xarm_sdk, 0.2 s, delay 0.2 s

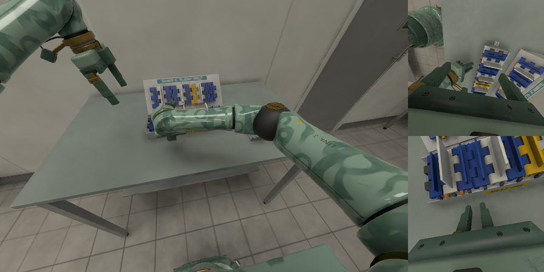R 610 35 913, 58 1 -81, 1 -100 -1, 19. L 617 176 1128, 0 -21 -98, 100 0 0, 110. Base. Head -11 46. Camera 158 -15 1343, 68 -14 -72, -20 -98 0
right.set_servo_cartesian([610.0, 35.0, 913.0, -179.4, -35.4, 0.0])
right.set_gripper_position(151)
left.set_servo_cartesian([617.2, 176.1, 1128.0, 179.7, 11.9, 89.8])
left.set_gripper_position(850)
base.move(0.0, 0.0, 0.0)
head.move(-11.4, 45.8)

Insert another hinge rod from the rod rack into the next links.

right.set_servo_cartesian([577.2, -68.5, 918.6, -179.5, -35.3, 0.0])
left.set_servo_cartesian([617.1, 175.1, 1128.2, 179.7, 11.9, 89.8])
base.move(-0.1, 0.1, 0.0)
head.move(-11.2, 45.8)
